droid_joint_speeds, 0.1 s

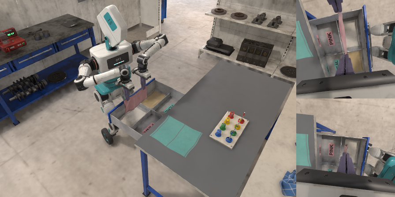R joints 102 32 -83 97 -78 102 -33, 450 -126 1012, 0 0 -100, -98 -18 0, 2. L joints 119 20 -103 96 117 -85 -8, 420 47 1010, 0 0 -100, -99 -17 0, 2. Torso joints 321. Base. Camera 1466 -680 2052, -59 44 -67, 61 79 -2

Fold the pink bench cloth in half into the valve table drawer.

[-0.05, -0.06, -0.02, -0.21, -0.19, -0.12, -0.24, 0.99, -0.06, -0.07, -0.05, -0.20, -0.19, 0.00, -0.08, 0.99, 0.000, 0.000, 0.000, 0.00]
